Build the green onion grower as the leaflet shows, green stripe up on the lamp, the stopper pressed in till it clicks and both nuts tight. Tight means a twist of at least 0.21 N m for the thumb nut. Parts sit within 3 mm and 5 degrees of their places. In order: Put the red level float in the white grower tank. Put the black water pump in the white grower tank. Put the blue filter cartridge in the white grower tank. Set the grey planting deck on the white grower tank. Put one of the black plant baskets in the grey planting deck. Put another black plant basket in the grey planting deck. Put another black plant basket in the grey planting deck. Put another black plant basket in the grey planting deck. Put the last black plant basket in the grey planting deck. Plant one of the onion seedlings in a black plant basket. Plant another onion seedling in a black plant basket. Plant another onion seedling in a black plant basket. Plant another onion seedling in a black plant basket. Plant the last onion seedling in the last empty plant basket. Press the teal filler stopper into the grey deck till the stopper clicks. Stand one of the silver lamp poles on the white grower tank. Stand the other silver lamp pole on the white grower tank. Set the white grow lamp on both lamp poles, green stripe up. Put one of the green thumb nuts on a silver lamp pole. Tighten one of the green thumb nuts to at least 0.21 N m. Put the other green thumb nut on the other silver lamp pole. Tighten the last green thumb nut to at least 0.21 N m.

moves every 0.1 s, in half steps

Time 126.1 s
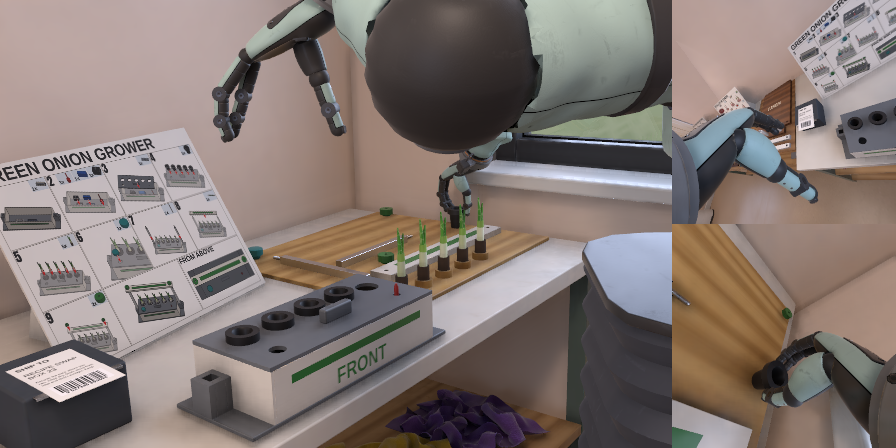C514 R556590639510599512441496581037t513512605i520563605m506560606e597496572 L484519427500600500599500483080t513510603i518411604m503410605e513502353

R496476491t500508499i500498500m500498499
R494452485500504500500t501514498i500494499m500496498
R494424487500512500500t500511498i500495499
R495402489500520500500i499495499
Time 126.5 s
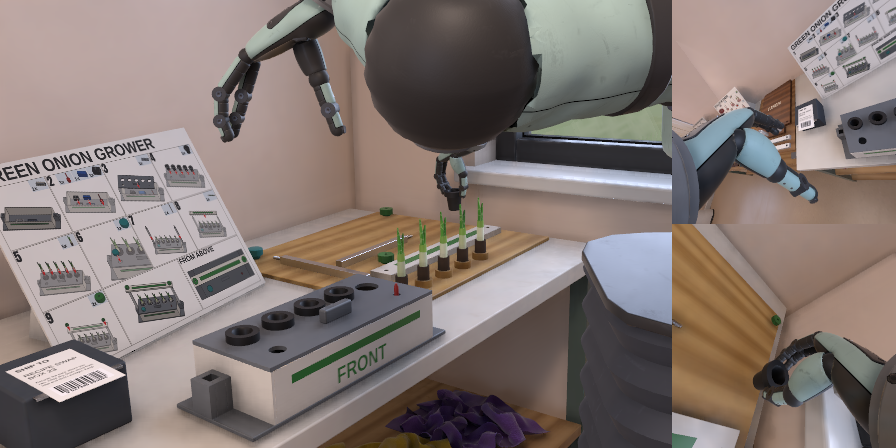C514 R554577637511599512446496584034t513515605i520562605m506561605e600489572 L484519427500600500599500483080t513510603i518411604m503410605e513502353

R493398479500528500500t501511498i499495499m500494498
R490404467500532500500t501513498i499494499
R484420454500536500500
R478438444499538498500
